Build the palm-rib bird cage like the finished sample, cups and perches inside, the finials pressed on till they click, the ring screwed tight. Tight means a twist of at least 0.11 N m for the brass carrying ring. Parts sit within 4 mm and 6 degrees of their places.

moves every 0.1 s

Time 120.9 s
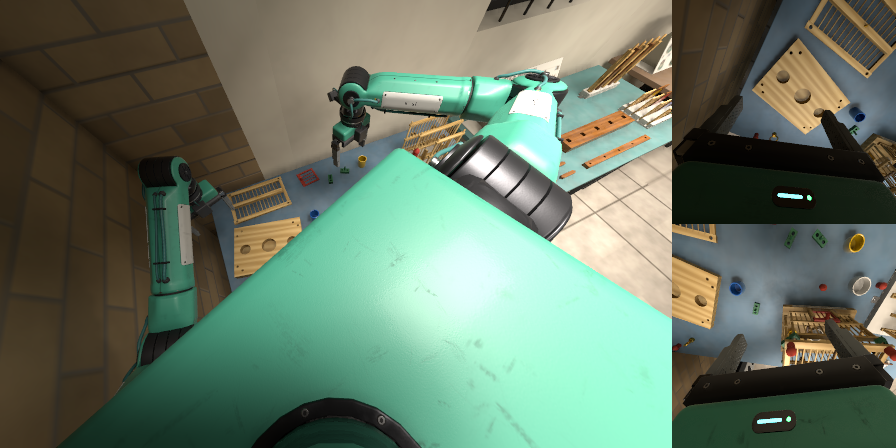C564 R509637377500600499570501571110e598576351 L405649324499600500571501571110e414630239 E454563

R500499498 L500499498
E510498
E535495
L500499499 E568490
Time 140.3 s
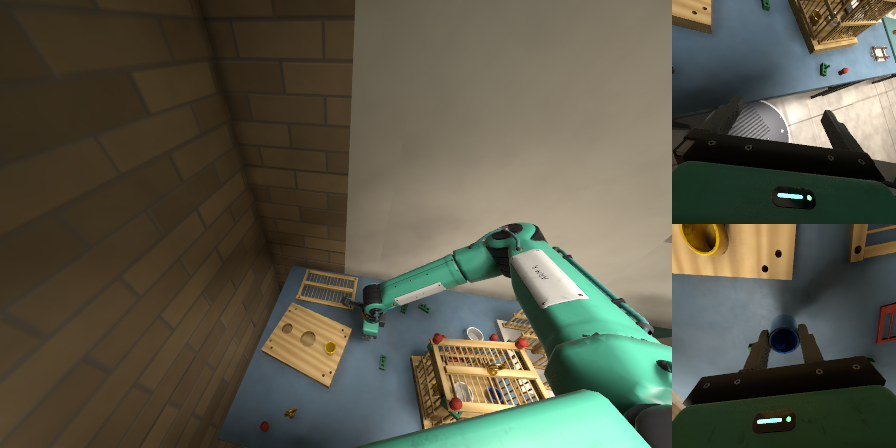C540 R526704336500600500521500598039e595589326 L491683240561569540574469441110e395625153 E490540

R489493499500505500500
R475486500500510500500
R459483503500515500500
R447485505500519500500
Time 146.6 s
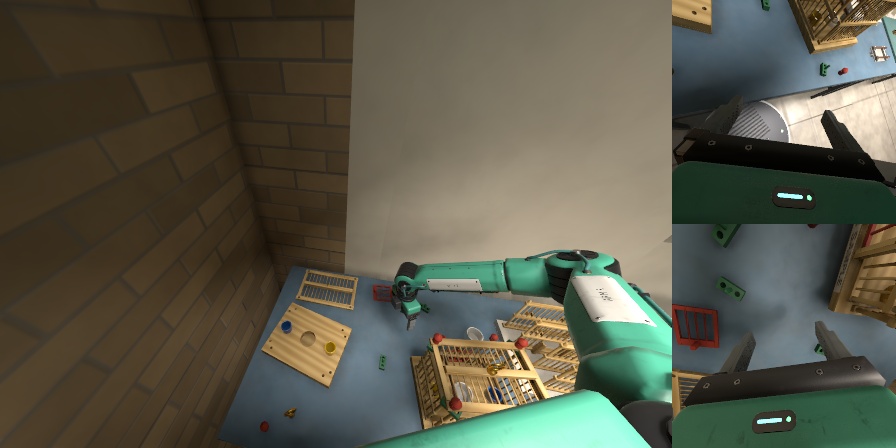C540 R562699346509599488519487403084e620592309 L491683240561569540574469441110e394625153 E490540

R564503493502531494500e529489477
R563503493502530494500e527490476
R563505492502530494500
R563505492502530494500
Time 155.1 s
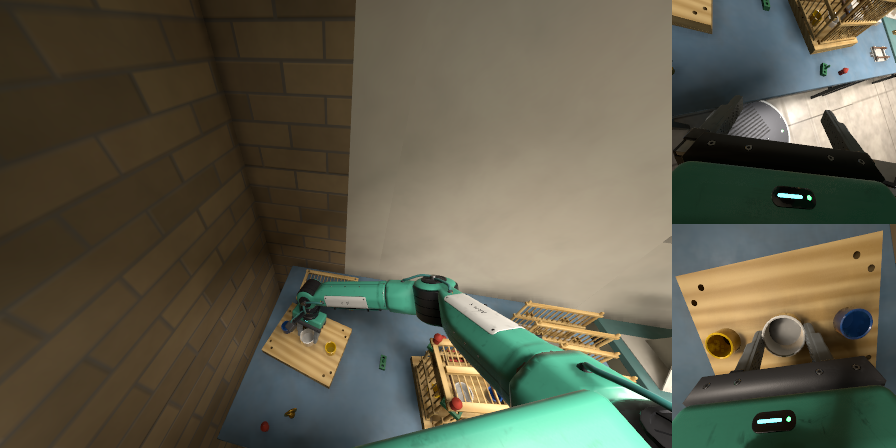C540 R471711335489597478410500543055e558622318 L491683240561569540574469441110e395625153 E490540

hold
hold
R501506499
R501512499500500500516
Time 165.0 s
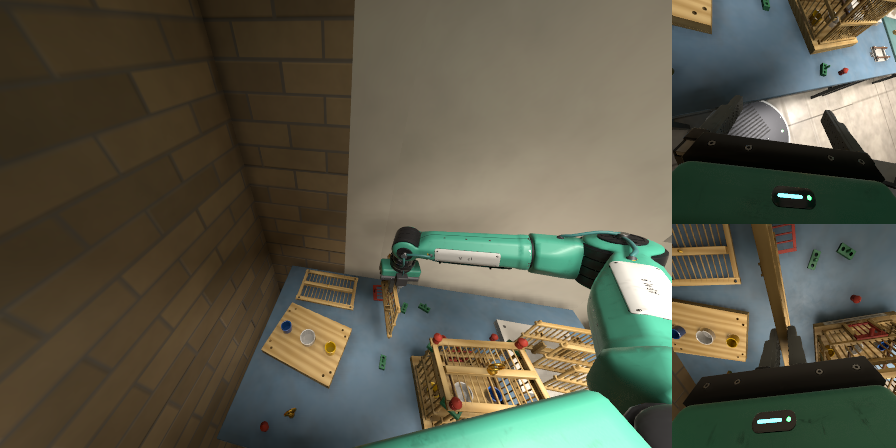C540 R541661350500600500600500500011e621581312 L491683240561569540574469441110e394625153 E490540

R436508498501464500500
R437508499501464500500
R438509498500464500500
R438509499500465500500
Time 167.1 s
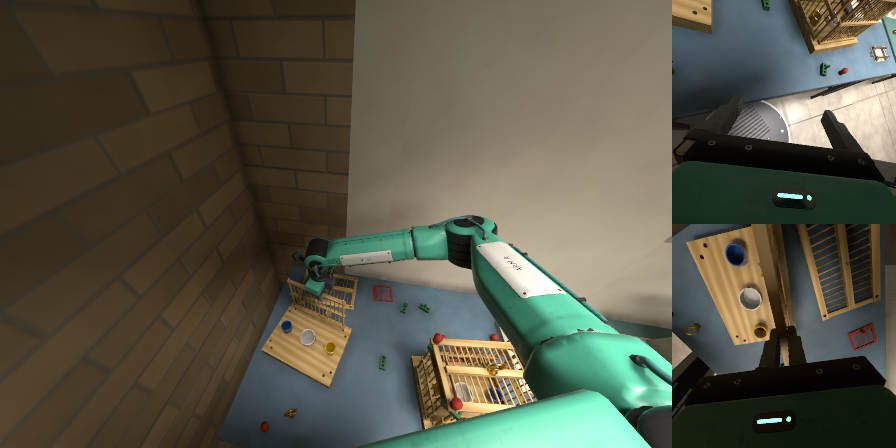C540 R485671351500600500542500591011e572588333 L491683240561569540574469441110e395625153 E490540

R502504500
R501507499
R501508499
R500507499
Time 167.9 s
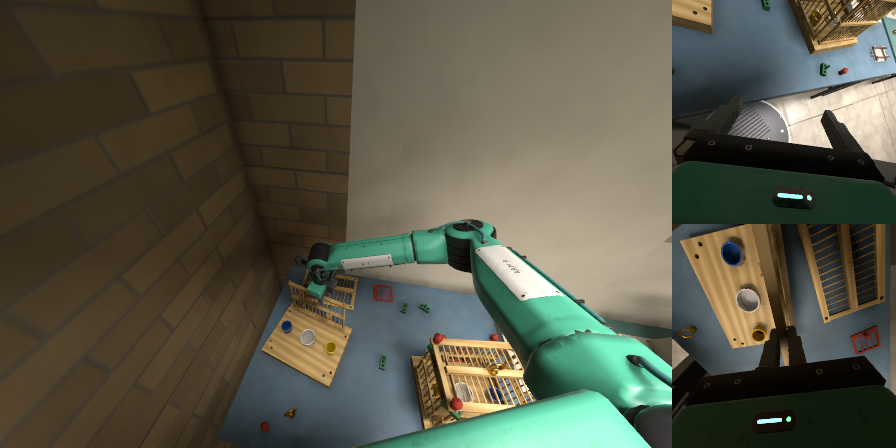C540 R486675351499600500542500591011e573590332 L491683240561569540574469441110e395625153 E490540

R501509499500500499521
R500506499
R500501499
hold
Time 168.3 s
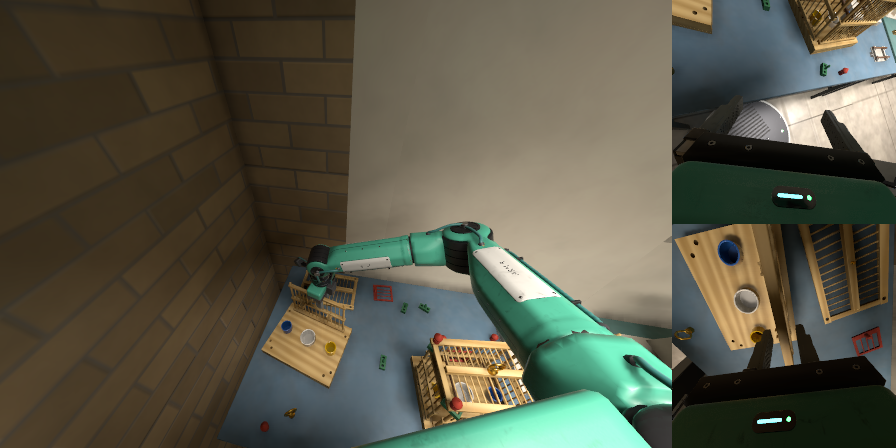C540 R486678351500600500542500591032e572592332 L491683240561569540574469441110e395625153 E490540

R501497499
R500484499
R501471499500501501500
R508466498500506501500
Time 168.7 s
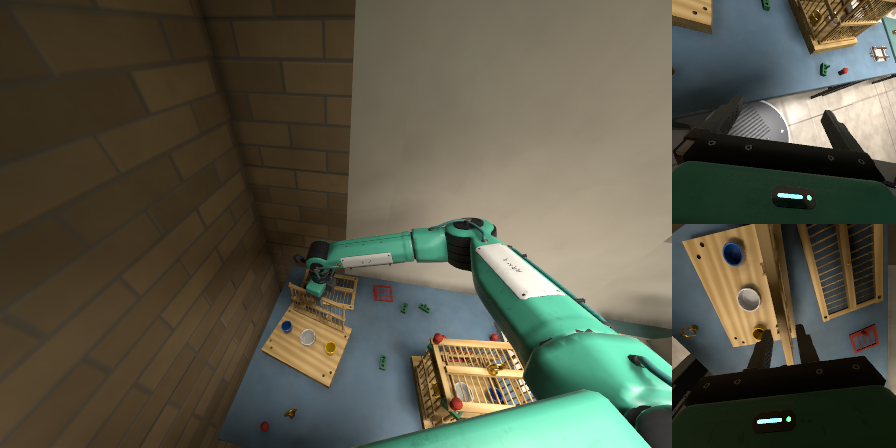C540 R486672351499600500543500590032e573589333 L491683240561569540574469441110e395625153 E490540

R518467496499513500500
R535472493499522500500
R551478490500529500500
R561483488500532500500
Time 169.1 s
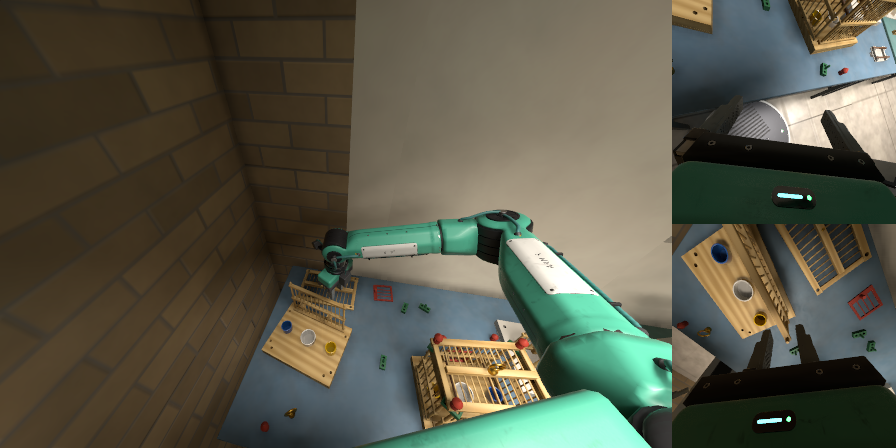C540 R500660348499600500568500573032e590582330 L491683240561569540574469441110e395625153 E490540

R563485488499532500500
R563487489499532500500
R563489489499532500508
R563490489499531499500e552488465
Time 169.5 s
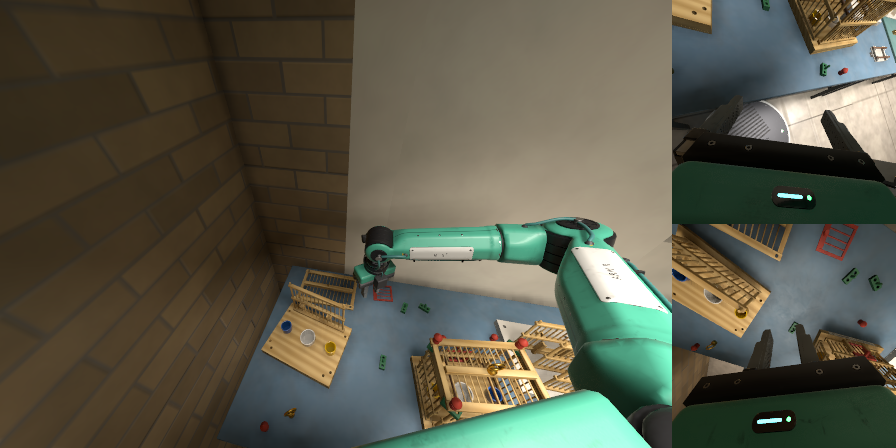C540 R527654343499600500595501532036e615579318 L491683240561569540574469441110e394625153 E490540

R562491489499529499500e549486462
R563492490500529500500e547486457
R562493490500529500500
R562493489499529500500
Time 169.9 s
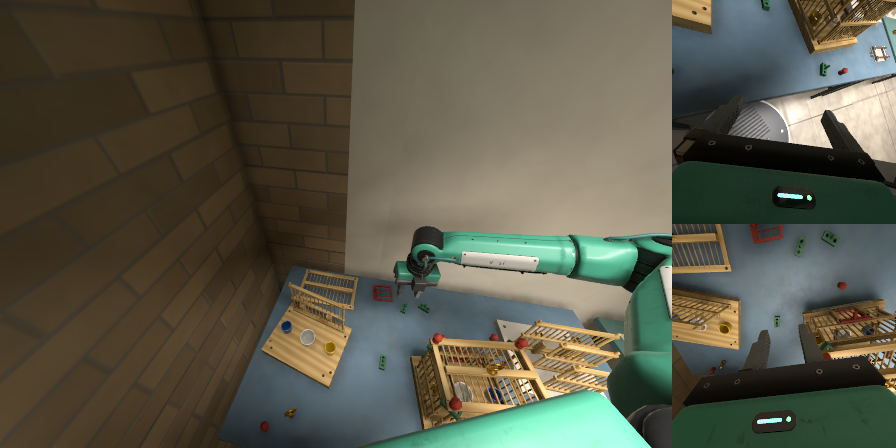C540 R555651339499600500599501487040e636573298 L491683240561569540574469441110e394625153 E490540

R562495489499528499500
R563496489500528499500
R562496488500527500500
R563497486500527500500
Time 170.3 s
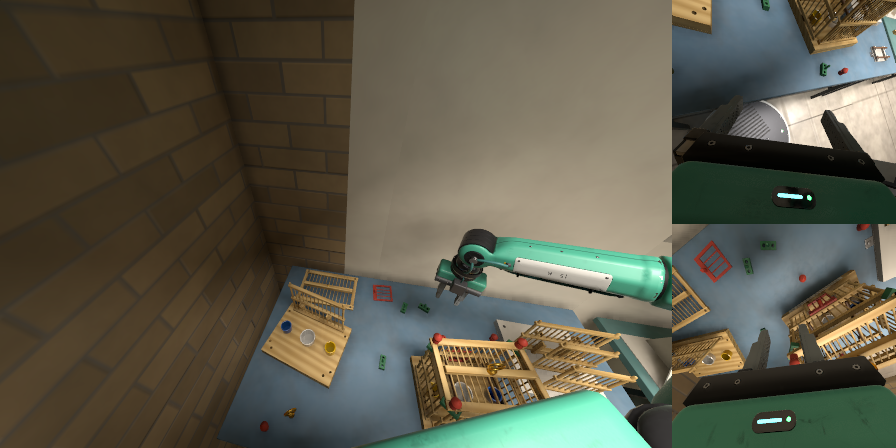C540 R582649334499600500585501447040e649567275 L491683240561569540574469441110e394625153 E490540

R563498486500526499500
R561500485500526499500
R560501483500525499500
R561502481500524499500
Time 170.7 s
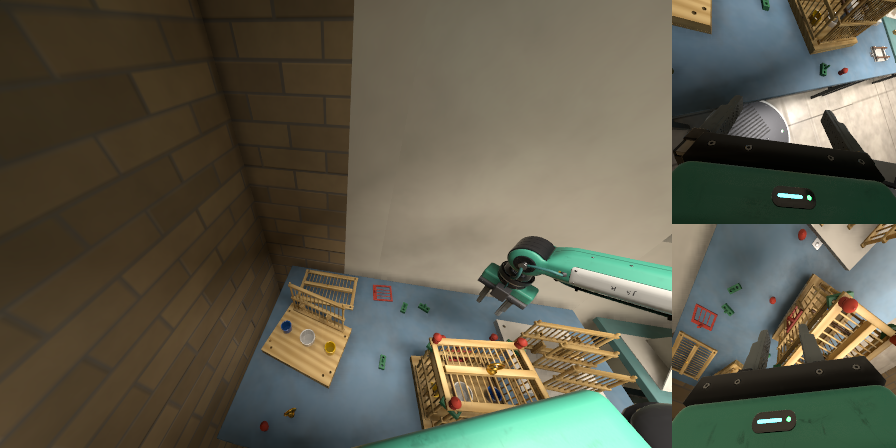C540 R610650328500600500558500418040e655560254 L491683240561569540574469441110e394625153 E490540

R561504480500524500500e505489461
R560506478500523500500e503492462
R558508476500521499500
R556511473500520499500
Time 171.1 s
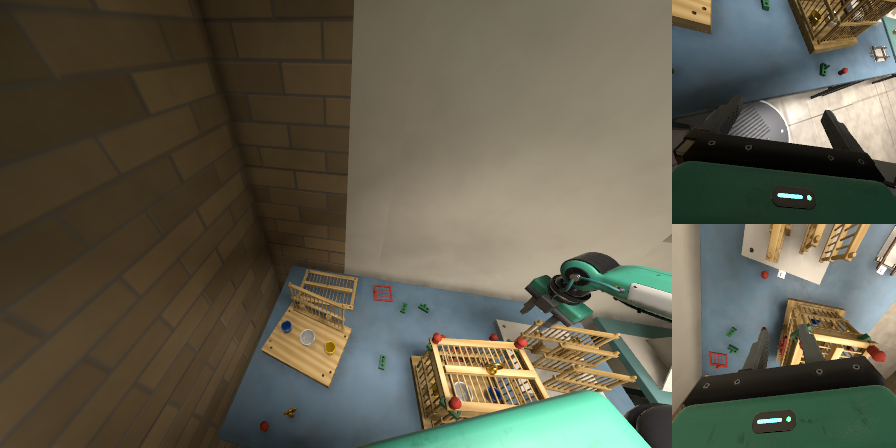C540 R636653318499600500526500403040e656556238 L490683240561569540574469441110e394625154 E490540

R555512471500520499500
R553513470500518500500
R552515469500517500500e498495480
R550518467500516499500e498497483
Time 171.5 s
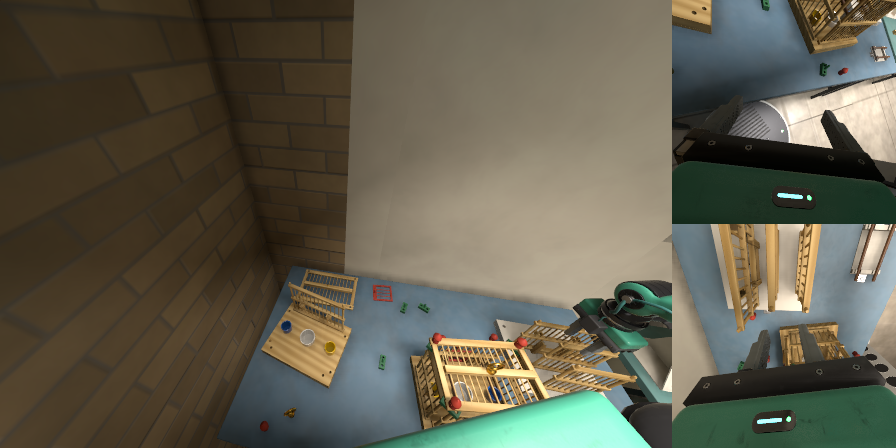C540 R660659305499600500497500400040e655552229 L490683240561569540574469441110e394625153 E490540

R545518468500514499500e499499490
R535516473500510499500e500501496
R523513482500506499500
R510506491500503499500
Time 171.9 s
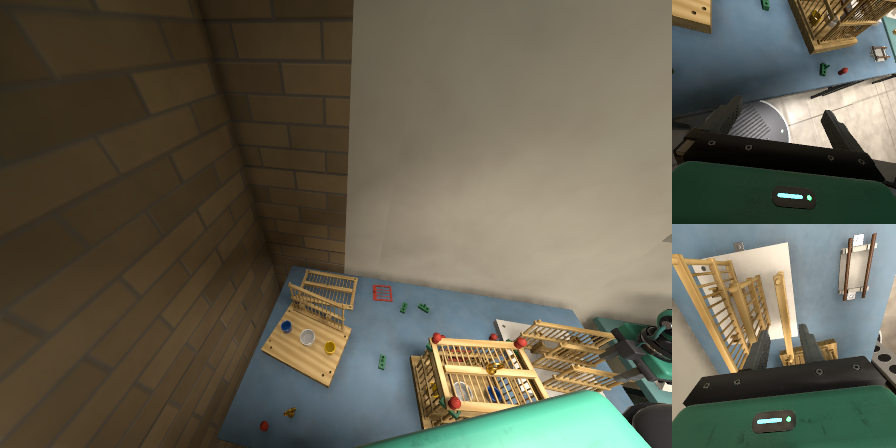C540 R676667294500600500481500402040e655552226 L490683240561569540574469441110e394625154 E490540

hold
R499499500
hold
R499501500500500500500
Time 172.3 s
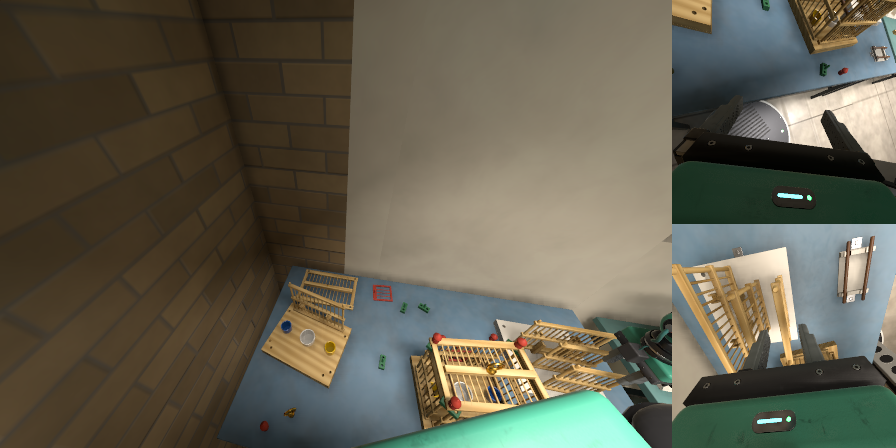C540 R677668293500600500480500402040e655552226 L490683240561569540574469441110e394625154 E490540

R496510501
R494520502500500501500
R495524503
R497521501
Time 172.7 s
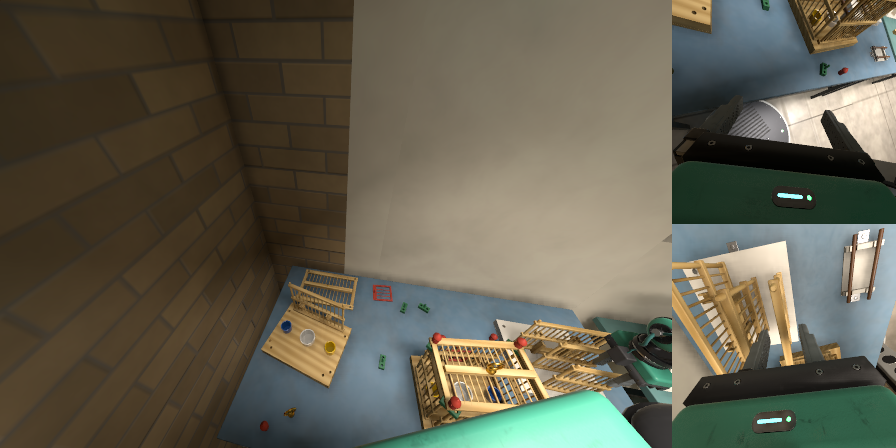C540 R675676294499600500480500402040e656554232 L490683240561569540574469441110e394625154 E490540

R498512499
R499503499
hold
R499498500500500500460
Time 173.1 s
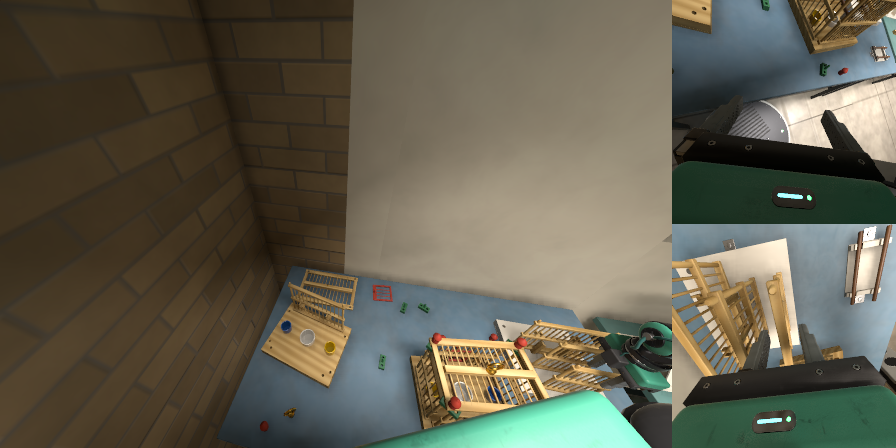C540 R675679294499600500480500402040e656555234 L490683240561569540574469441110e394625154 E490540

hold
R499499500
hold
R499497500
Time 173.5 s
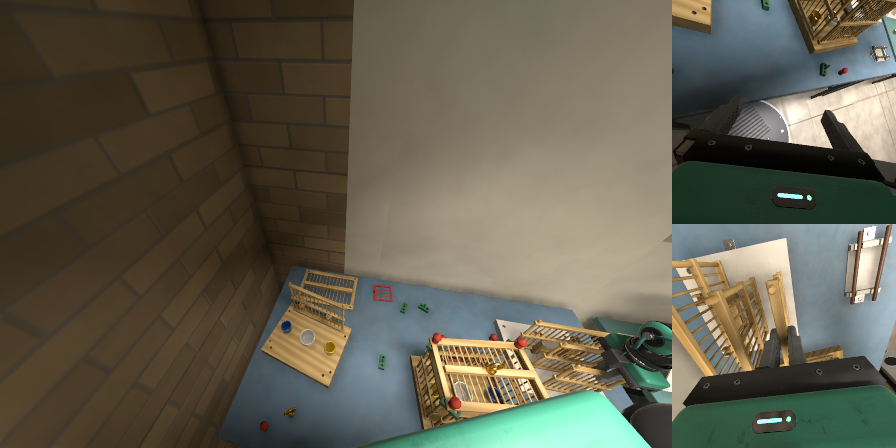C540 R675679294499600500480500402011e656555234 L490683240561569540574469441110e394625153 E490540

R499488500
R499478499
R499474499e498494480
R499475500e498497482
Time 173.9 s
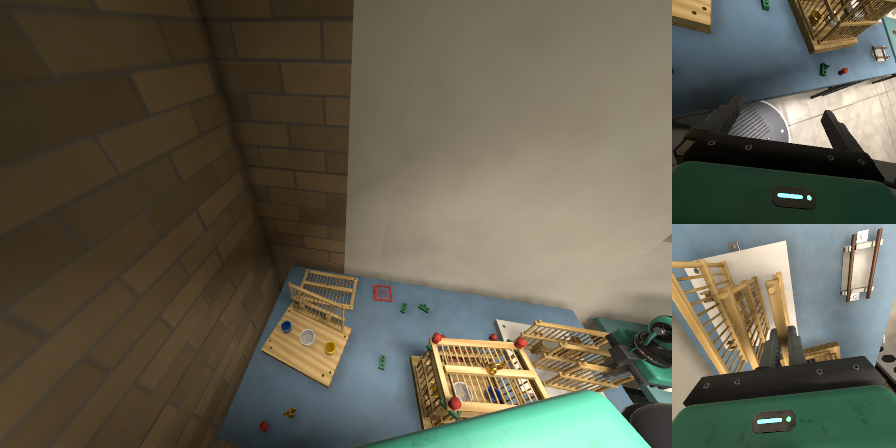C540 R675671294499600500480500402011e655553228 L490683240561569540574469441110e394625153 E490540

R498485500
R499495500
hold
hold
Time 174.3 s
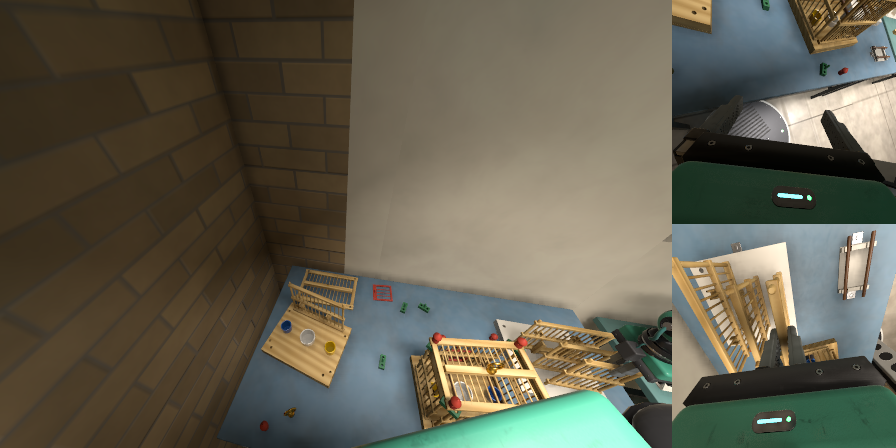C540 R675667294499600500480500402011e655552226 L490683240561569540574469441110e394625153 E490540

hold
hold
R498498500
R497498500
hold
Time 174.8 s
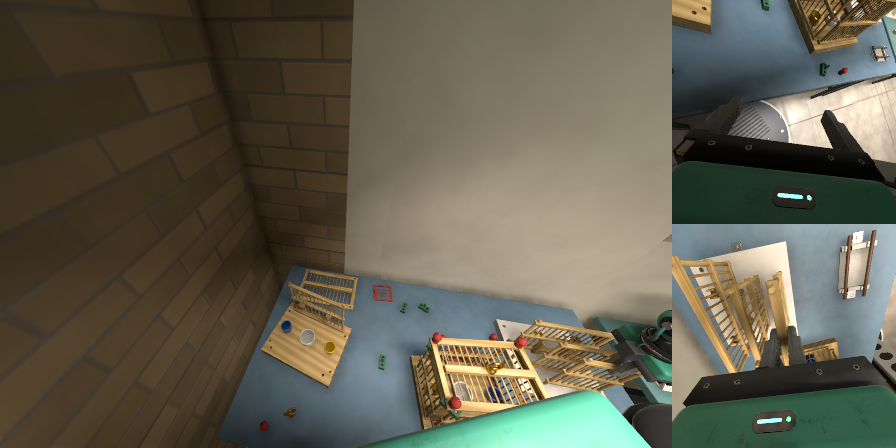C540 R674667294499600500480500402011e655552226 L490683240561569540574469441110e394625154 E490540

hold
hold
R498486501500509500500
R494472502500518500500
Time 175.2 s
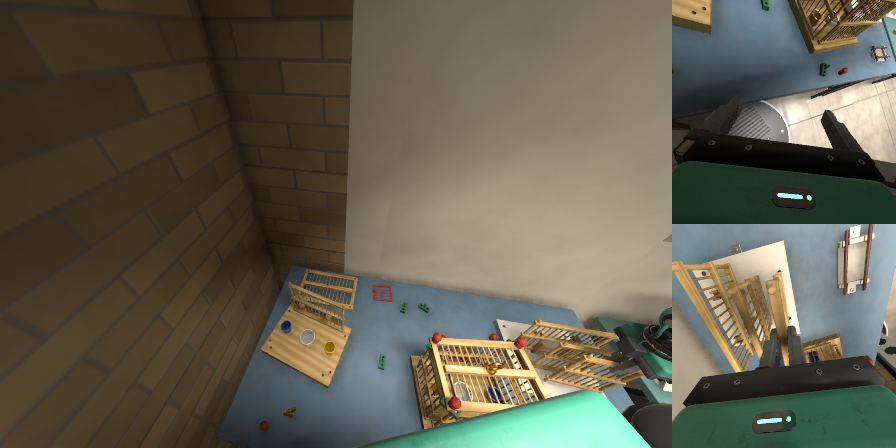C540 R674663295499600500471500404011e655552225 L490683240561569540574469441110e393625153 E490540

R486458505500523500500
R476449511500526500500e496491482
R469447516500524500500
R464450519501520500500
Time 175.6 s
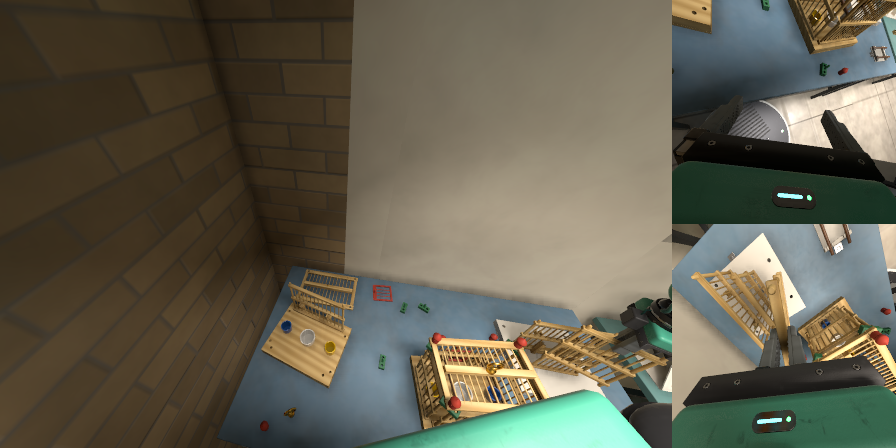C540 R664642300499600500440500420011e653547218 L490683240561569540574469441110e394625154 E490540

R461455520500517500500
R458456522500514501500e501502504
R455459523500512501500e503506508
R454461523500510500500
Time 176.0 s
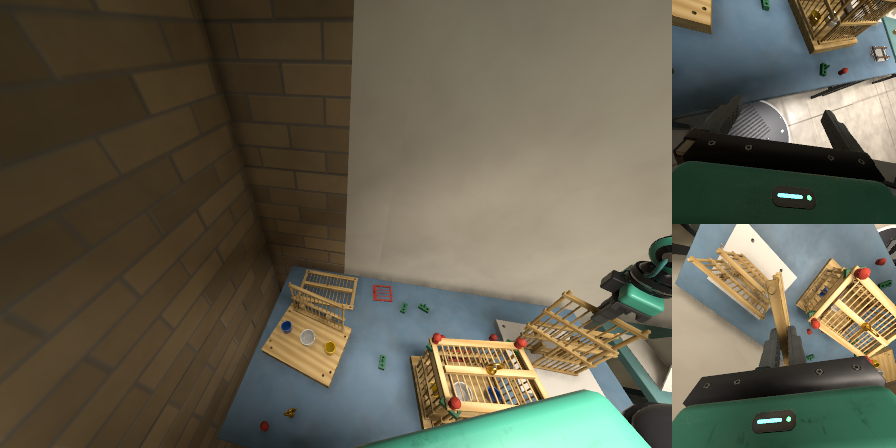C540 R646624309500600500424500435011e653548218 L490683240561569540574469441110e394626154 E490540

R452462523500509500500
R450464523500508501500
R449467523500507501500
R448469523500507501500e504516539
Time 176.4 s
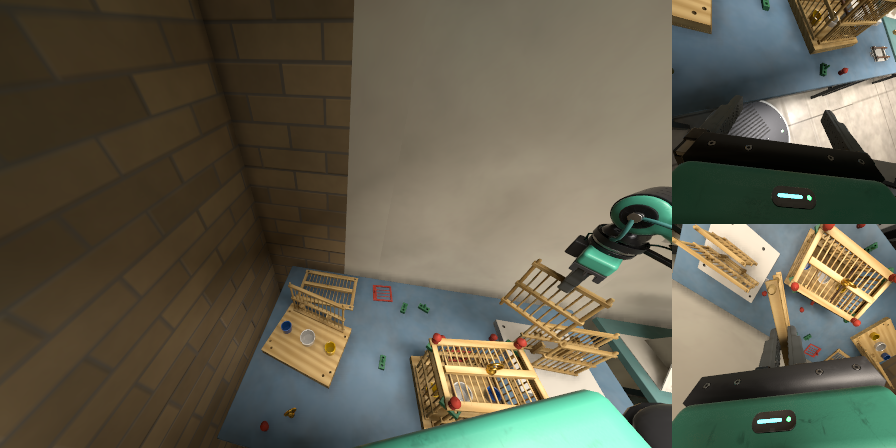C540 R624609319500600500417500444011e655550230 L491683240561569540574469441110e394625154 E490540

R447470522500507501500
R446472522500507500500
R443476521500507500500
R441481519500508501500
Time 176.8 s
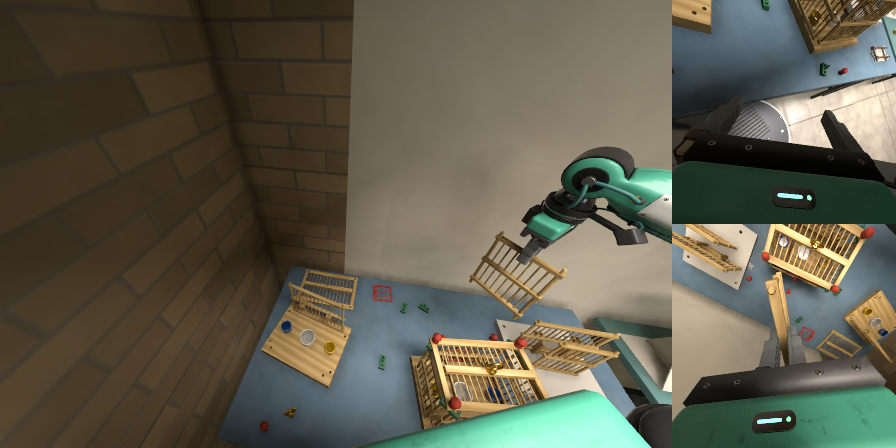C540 R604598328500600500412500452011e655557252 L490683240561569540574469441110e394625153 E490540

R440487517500510501500
R439493514500511500500
R438503510500511500500
R438512506500512501500e476512552
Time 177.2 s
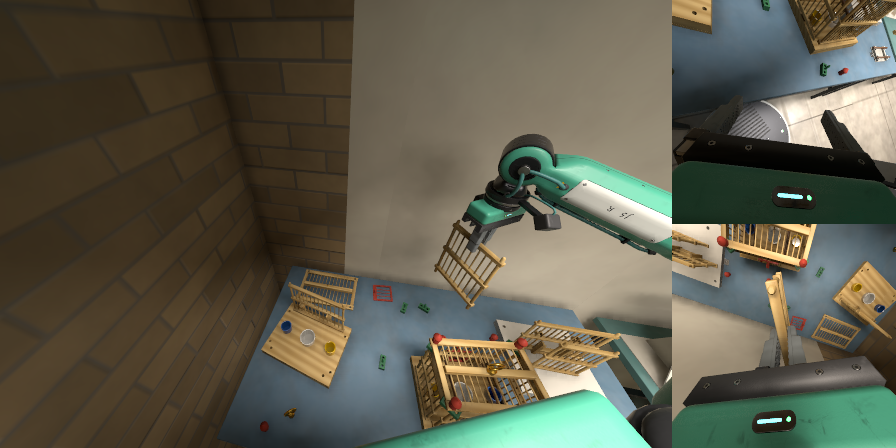C540 R575596335500600500405500469011e648564279 L491683240561569540574469441110e394625153 E490540

R441522501500513501500
R443528498500514500500
R447534494500514500500
R450538492501513501500
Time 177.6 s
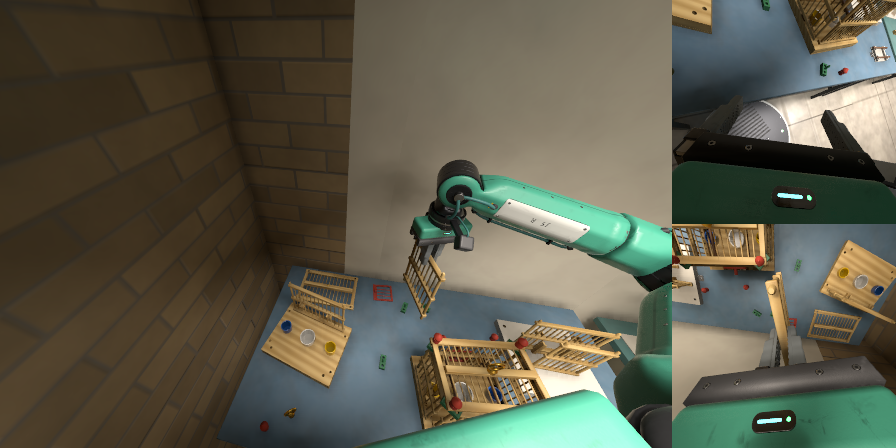C540 R551610335500600500401500489011e636571298 L491682240561569540574469441110e395625153 E490540

R452541490501513501500
R455542489500513500500
R456543488500513500500
R457544487500512501500
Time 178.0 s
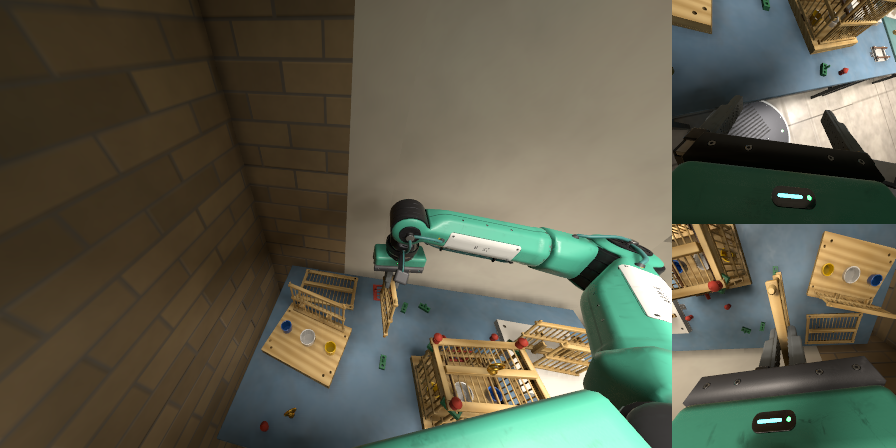C540 R531629331500600500400500509011e623582310 L491682240561569540574469441110e395625153 E490540

R458546486500512501500e466528517
R460546487500512500500
R461547487501512500500
R462548486501512500500
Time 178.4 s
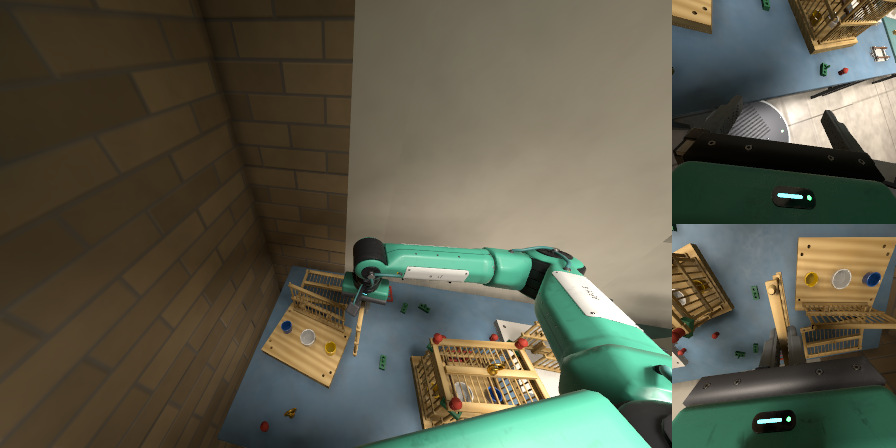C540 R513650326500600500404500527011e608597317 L491683240561569540574469441110e395625153 E490540

R464547486500512500500
R467546487500511501500
R476538490501508501500
R485526494501505500500
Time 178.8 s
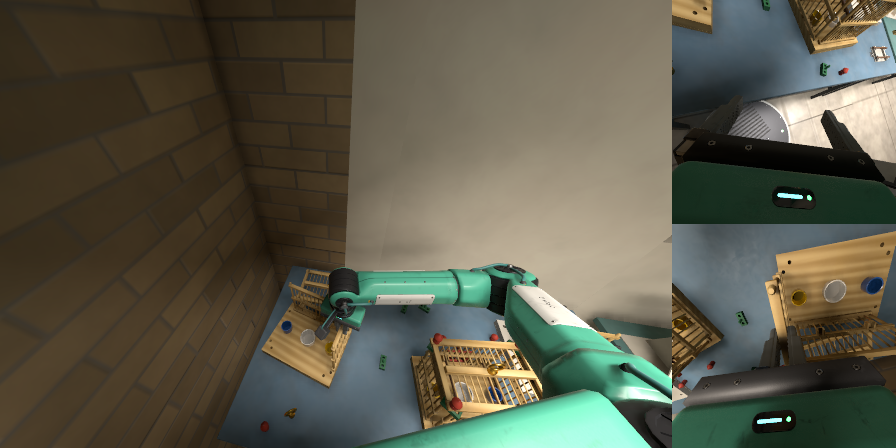C540 R501669321500600500409500541011e594611316 L491683240561569540574469441110e395625153 E490540

R494513497
R499504499
hold
R501499499
hold
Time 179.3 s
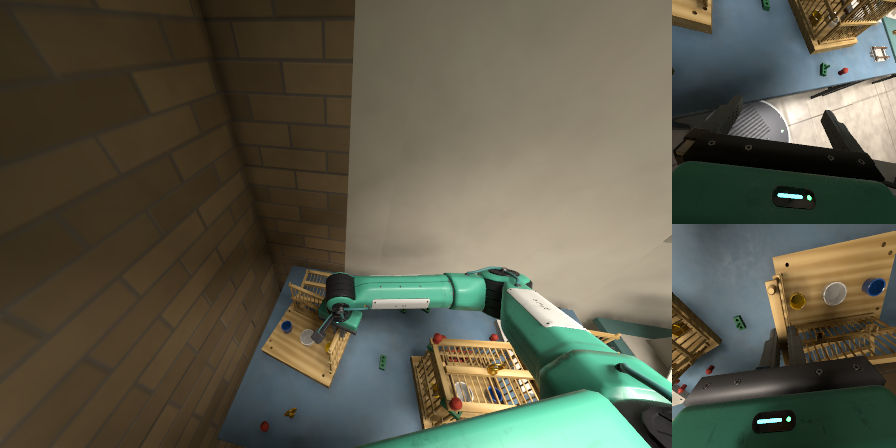C540 R500671321500600500409500542011e592613316 L491683240561569540574469441110e395625153 E490540

hold
R501499499
R502499499
hold
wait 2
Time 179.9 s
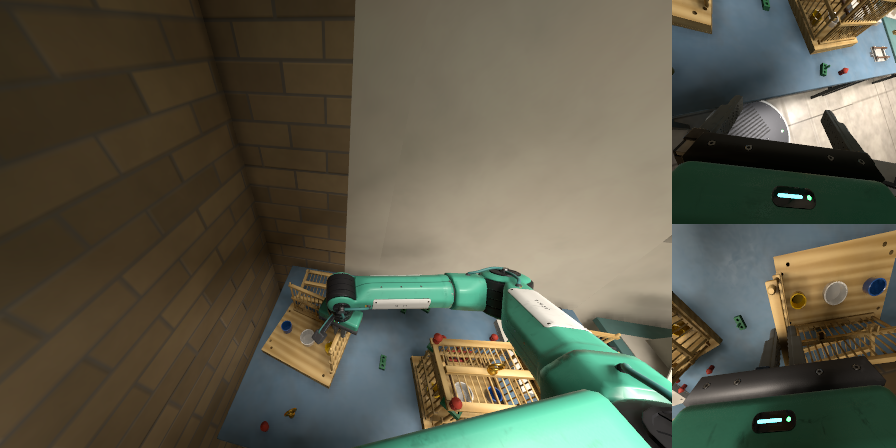C540 R500671321500600500409500542011e593613316 L491683240561569540574469441110e395625153 E490540

R498500502498500499500
R497501503497500498500
R498505502
R499508500500500499500
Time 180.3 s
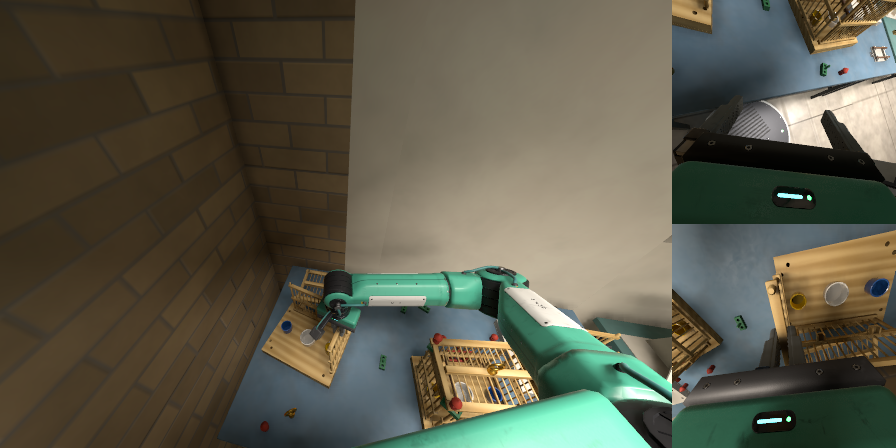C540 R499672322502600497409503542011e591613316 L491683240561569540574469441110e395625153 E490540

R500509499
R501510499
hold
R503509499
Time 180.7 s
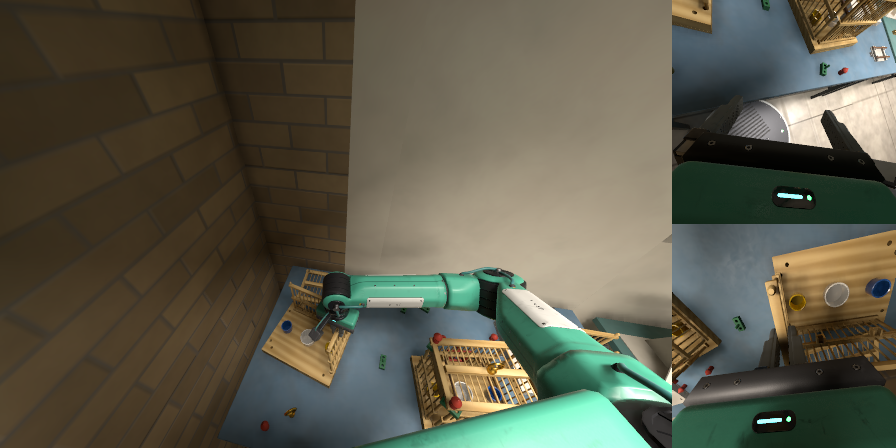C540 R499674323502600498409503542012e590614317 L491683240561569540574469441110e395626154 E490540

hold
hold
R502508499
R501508499
hold
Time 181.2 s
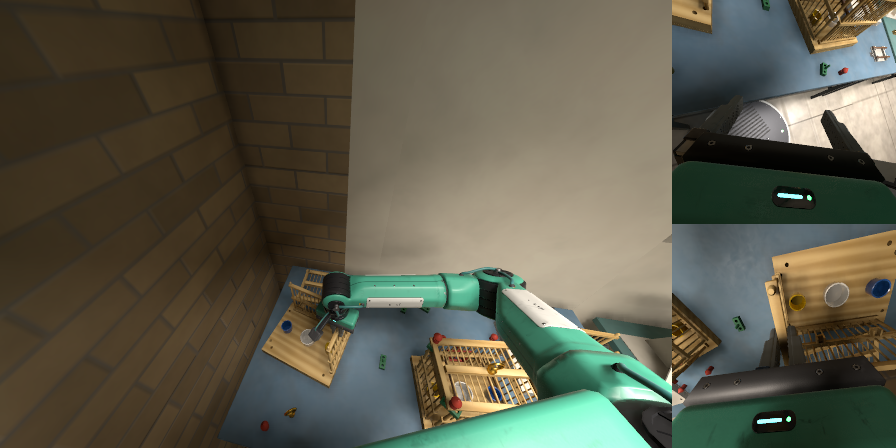C540 R499674323503600498409503542011e590614317 L491683240561569540574469441110e395626154 E490540

hold
hold
R502500498
R502494498
R501493499
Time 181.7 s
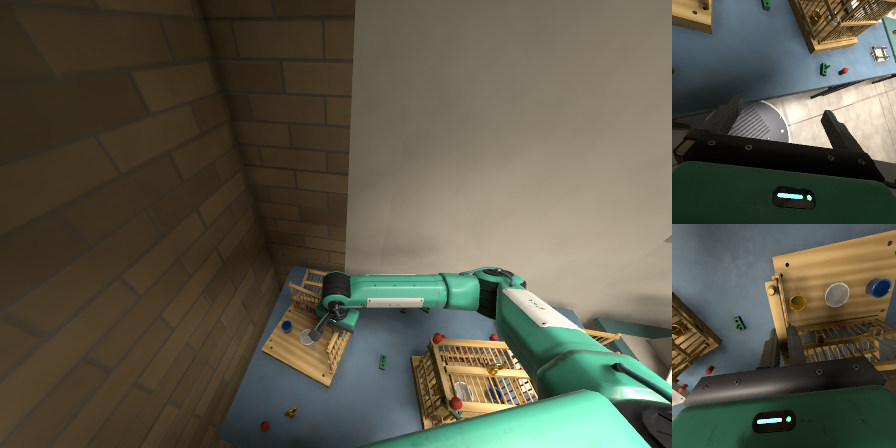C540 R499673322503600498409504542011e590614316 L491683240561569540574469441110e395625153 E490540

Re500495503
hold
hold
R501500499
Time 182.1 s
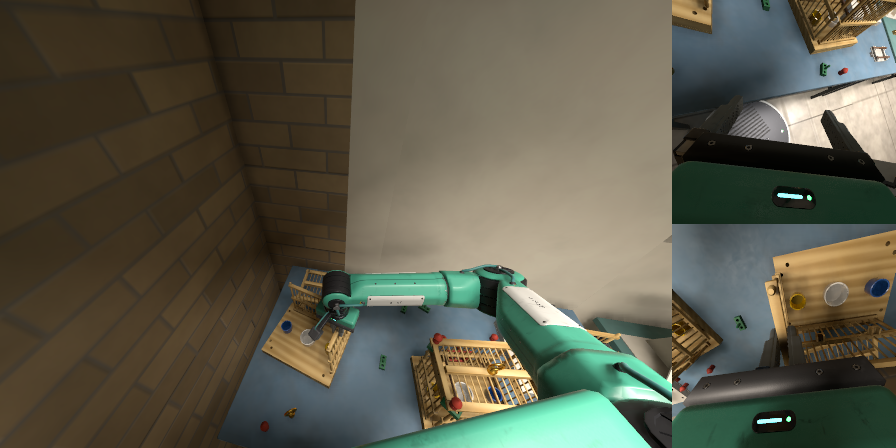C540 R499672322503600498409503542011e590613317 L491683240561569540574469441110e395625153 E490540

R501501499
R501504499
R501506499
R500507499
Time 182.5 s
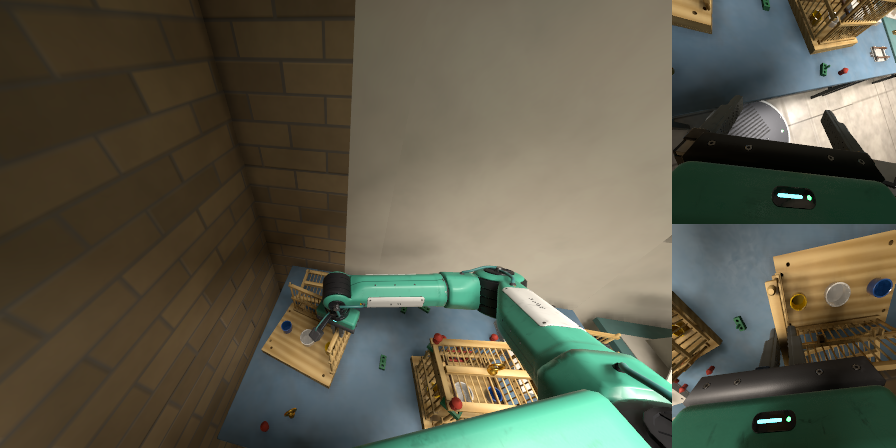C540 R499674322503600497409504542011e590613317 L491683240561569540574469441110e395625153 E490540

R500508499
R501508499
hold
hold
R501508499
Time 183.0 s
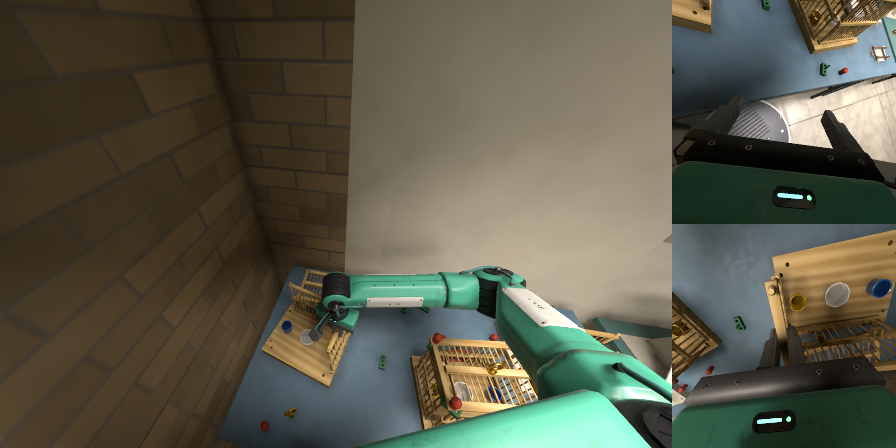C540 R499674323503600498409504542011e590613317 L491683240561569540574469441110e395626154 E490540

R500508499
hold
hold
hold
R502501498
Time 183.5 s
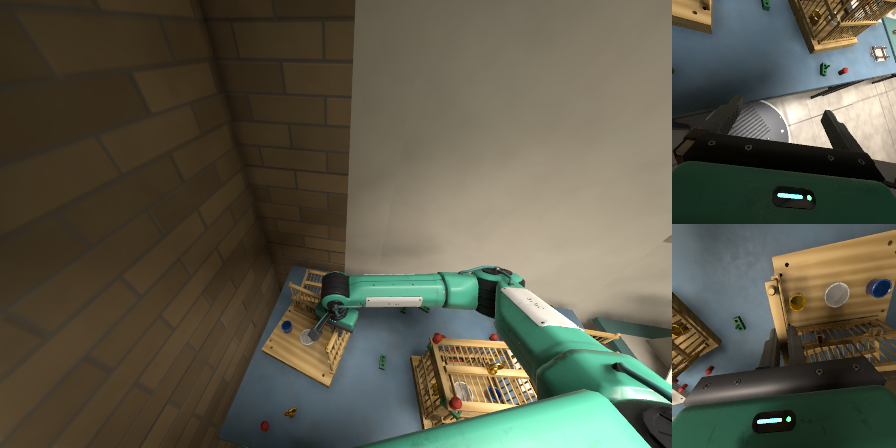C540 R498674323503600498409504542011e589613317 L491683240561569540574469441110e395626154 E490540

R502495498
R500494499
R500495499
hold
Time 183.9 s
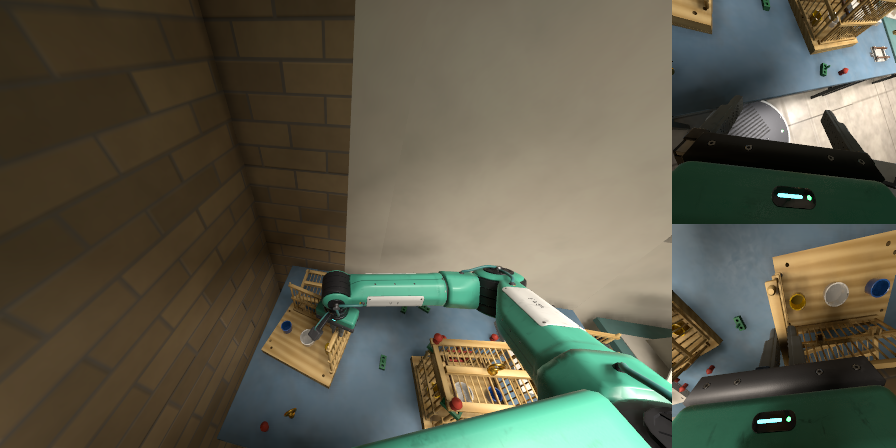C540 R499672322503600497409504542011e590613317 L491683240561569540574469441110e395625153 E490540

hold
R501501500501500500500
R502502500502500499500
R502504499
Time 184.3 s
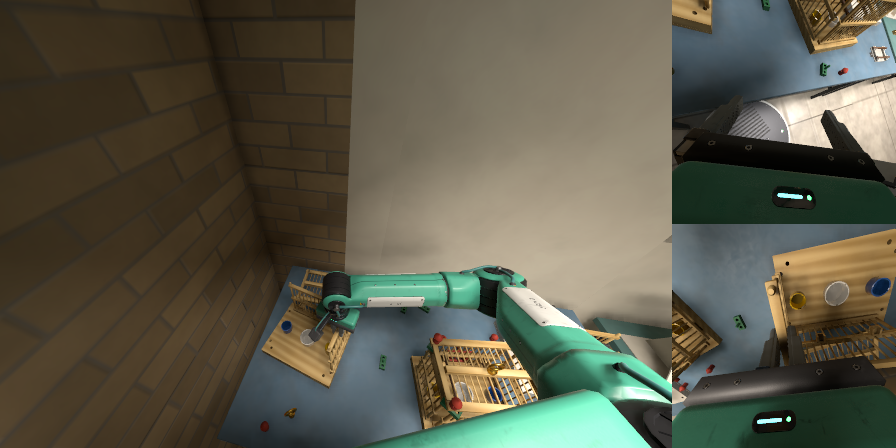C540 R499673322503600499409503542011e590613317 L491683240561569540574469441110e395625153 E490540

R500506498
R500508499
R500510498
R501510497
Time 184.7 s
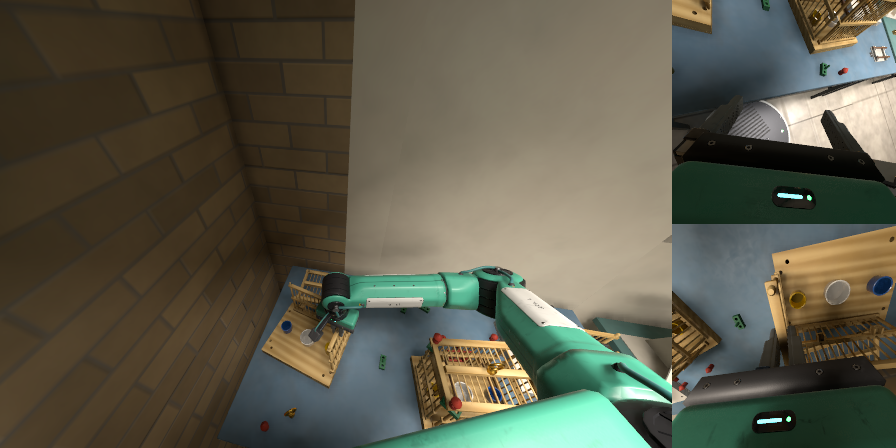C540 R499674323504600499409504542011e589613317 L491683240561569540574469441110e395625153 E490540

hold
R501510496
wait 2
R501510497
R501510498
hold
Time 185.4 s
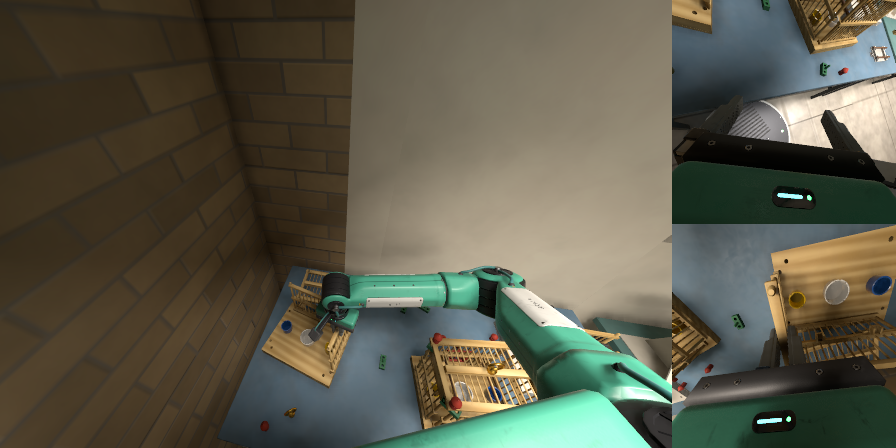C540 R499674324503600500409503542011e590613317 L491683240561569540574469441110e395626154 E490540

hold
hold
R502502497
R502496497
R501495498
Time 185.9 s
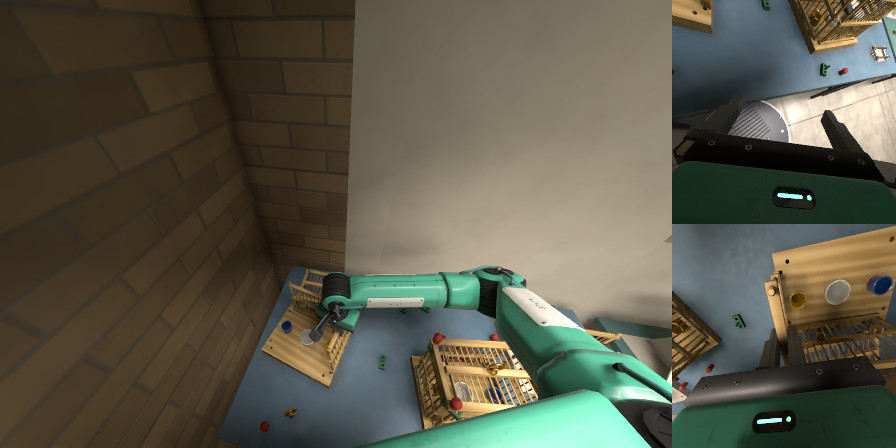C540 R499673323504600499409504542011e590613317 L491683240561569540574469441110e395625153 E490540

hold
hold
R500499499
hold
R500500499
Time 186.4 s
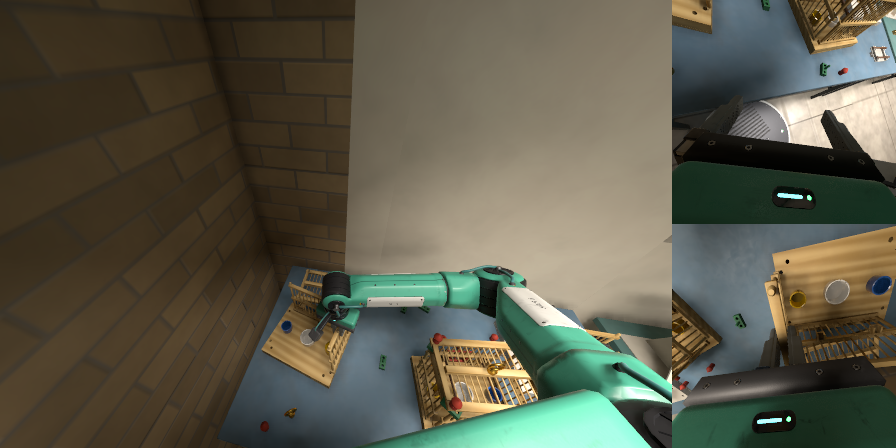C540 R499673323504600499409504542011e590613317 L491683240561569540574469441110e395625153 E490540

R500501497501501500500
R500504497
R500507498501500500500
R500508499
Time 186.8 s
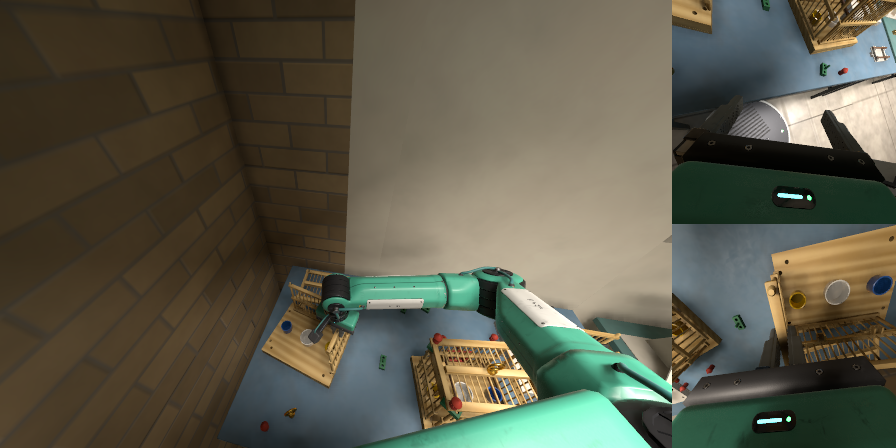C540 R499674323503600500410503543011e590614317 L491683240561569540574469441110e395625153 E490540

R501510499
hold
R502510498
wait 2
R502510498
R501510499
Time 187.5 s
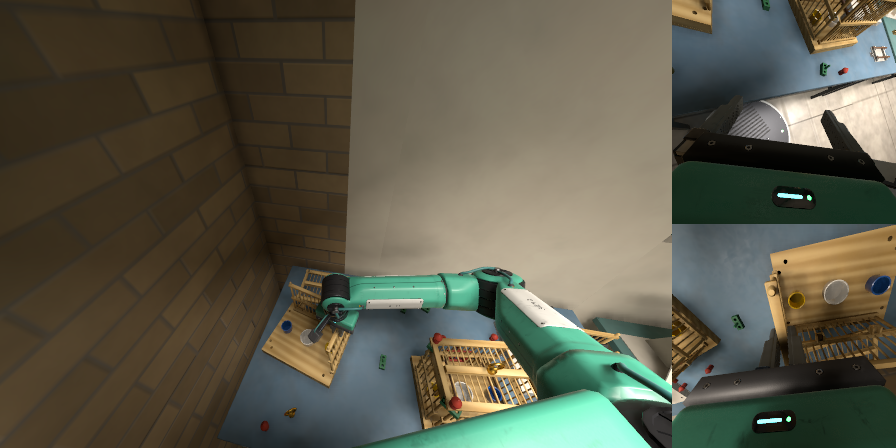C540 R499674323503600501410503543012e589614317 L491683240561569540574469441110e395626154 E490540

R501510499
hold
hold
R502503498
